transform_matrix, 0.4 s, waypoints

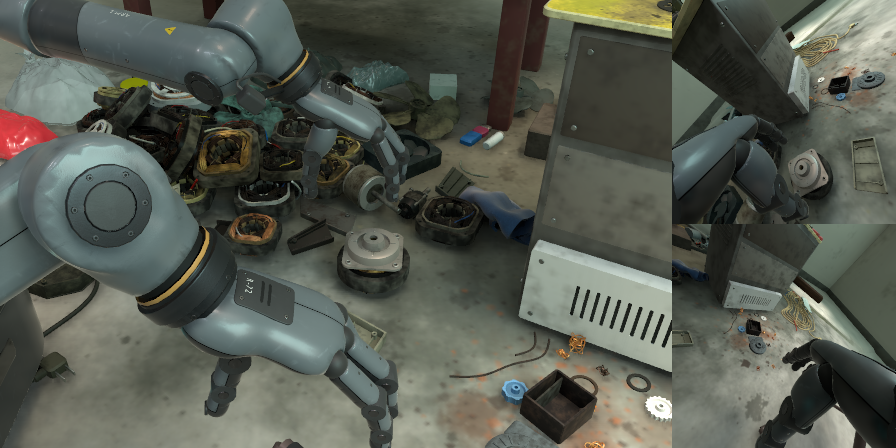R 524 -79 191, 0 0 -100, 100 0 0, 96, tips 17 -13 122, 29 106 124, 6 107 125, -18 107 121. L 574 283 144, 2 0 -100, -100 0 -2, 81, tips 17 2 124, 28 -95 125, 6 -95 125, -17 -95 121. Camera 554 -417 600, 0 81 -59, 100 -1 -1
right matrix: -0.002 1.000 0.000 0.524 1.000 0.002 0.000 -0.079 0.000 0.000 -1.000 0.191; gripper: 0.096; thumb: 0.017 -0.013 0.122; index: 0.029 0.106 0.124; middle: 0.006 0.107 0.125; ring: -0.018 0.107 0.121
left matrix: 0.001 -1.000 0.018 0.574 -1.000 -0.001 0.002 0.283 -0.002 -0.018 -1.000 0.144; gripper: 0.081; thumb: 0.017 0.002 0.124; index: 0.028 -0.095 0.125; middle: 0.006 -0.095 0.125; ring: -0.017 -0.095 0.121

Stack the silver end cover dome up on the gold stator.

right matrix: -0.001 1.000 0.000 0.524 1.000 0.001 0.000 -0.079 0.000 0.000 -1.000 0.191
left matrix: 0.000 -1.000 0.012 0.526 -1.000 0.000 0.001 0.276 -0.001 -0.012 -1.000 0.179; index: 0.028 -0.096 0.125
